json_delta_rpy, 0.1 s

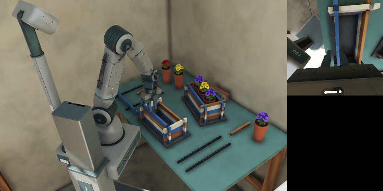R 314 -147 964, -1 -1 -100, 83 -56 0, 24. Base. Camera -766 -626 1913, 73 36 -59, 38 -92 -9

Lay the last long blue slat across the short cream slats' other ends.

{"arm": {"position": {"x": 8.1, "y": 20.9, "z": 0.1}, "rotation": {"roll": 0.1, "pitch": 0.0, "yaw": 0.2}}}
